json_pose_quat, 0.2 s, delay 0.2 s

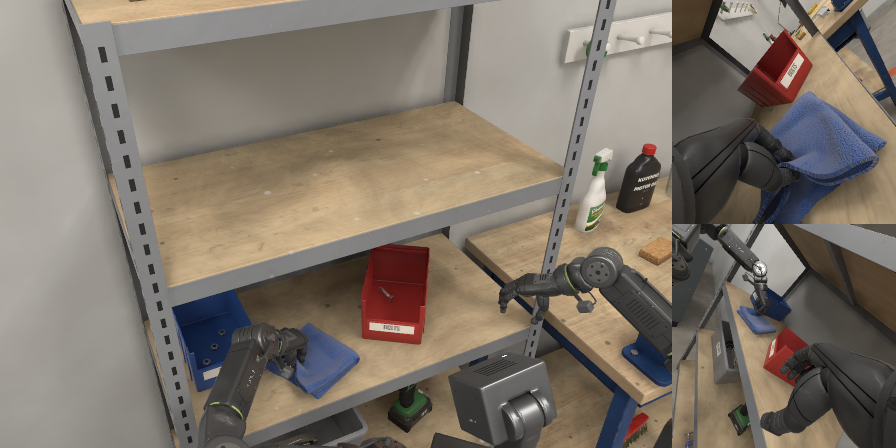R 450 25 1125, 1 21 -98, 4 98 21, 53, tips 12 6 104, 17 72 105, 3 72 105, -10 72 102, -23 74 92. L 297 476 979, 18 5 -98, -93 33 -16, 0, tips 13 -28 105, 20 -42 105, 2 -40 106, -11 -38 102, -24 -40 92. Camera -602 44 2010, 78 29 -55, 34 -94 -1
{"right": {"position": [0.450, 0.025, 1.125], "rotation": [0.004, 0.019, 0.994, 0.106], "gripper": 0.053, "thumb": [0.012, 0.006, 0.104], "index": [0.017, 0.072, 0.105], "middle": [0.003, 0.072, 0.105], "ring": [-0.010, 0.072, 0.102], "little": [-0.023, 0.074, 0.092]}, "left": {"position": [0.297, 0.476, 0.979], "rotation": [0.088, -0.578, 0.810, -0.034], "gripper": 0.000, "thumb": [0.013, -0.028, 0.105], "index": [0.020, -0.042, 0.105], "middle": [0.002, -0.040, 0.106], "ring": [-0.011, -0.038, 0.102], "little": [-0.024, -0.040, 0.092]}}

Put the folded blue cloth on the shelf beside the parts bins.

{"left": {"position": [0.295, 0.477, 0.989], "rotation": [0.087, -0.578, 0.811, -0.034], "thumb": [0.013, -0.032, 0.103], "index": [0.019, -0.047, 0.106], "middle": [0.003, -0.050, 0.107], "ring": [-0.013, -0.053, 0.105], "little": [-0.027, -0.054, 0.095]}}
